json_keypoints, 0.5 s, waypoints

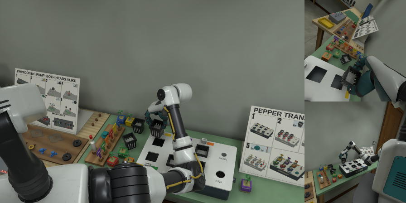R 498 -318 183, 1 0 -100, 59 81 0, 51, tips 15 13 124, 24 79 125, 6 79 125, -10 42 56, -22 42 51. Base. Camera -351 -224 997, 78 -7 -63, -14 -99 -6
{"arm": {"points": [496.6, -317.7, 303.2, 476.9, -346.7, 183.0, 518.7, -289.1, 183.3], "thumb": [15.3, 13.2, 124.4], "index": [24.0, 79.2, 125.4], "middle": [6.4, 79.5, 125.0], "ring": [-10.0, 42.2, 56.1], "little": [-22.0, 42.3, 50.8]}, "base": [0.0, 0.0, 0.000]}

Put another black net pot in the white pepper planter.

{"arm": {"points": [480.9, -316.6, 290.6, 467.7, -341.5, 170.6, 494.4, -291.4, 170.7], "thumb": [16.1, 28.1, 122.6], "index": [22.7, 70.4, 124.6], "middle": [6.2, 71.6, 123.5], "ring": [-10.5, 41.7, 56.7], "little": [-21.7, 42.3, 50.7]}, "base": [0.1, 0.1, 0.000]}
